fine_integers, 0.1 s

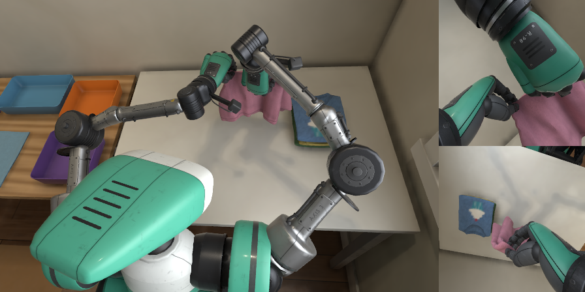R 610 -227 1067, 81 -31 -49, -46 18 -87, 1, tips 18 42 123, 22 58 126, 4 57 125, -13 52 122, -28 54 109. L 629 -110 1068, 65 -19 -74, -70 21 -68, 0, tips 18 -39 124, 21 -52 126, 7 -49 126, -13 -47 121, -27 -49 109. Base. Camera -1 -209 1642, 53 15 -84, 13 -99 -9
60988,-22746,106725,-13028,19070,-11088,130,1806,4151,12294,2154,5826,12574,414,5736,12526,-1285,5229,12213,-2766,5352,10920,62863,-10982,106751,-15389,20667,-7988,0,1768,-3907,12391,2068,-5249,12626,660,-4870,12643,-1274,-4673,12149,-2710,-4854,10932,0,0,0

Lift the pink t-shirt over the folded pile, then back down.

61417,-22967,107148,-12947,18449,-11341,0,1921,6643,11083,2038,4162,11917,488,4861,12127,-1287,5055,12115,-2757,5347,10920,62870,-11010,107328,-15622,20087,-7995,0,1928,-6796,10984,1930,-3230,11721,516,-3834,12114,-1273,-4665,12147,-2704,-4850,10932,-1,-2,0
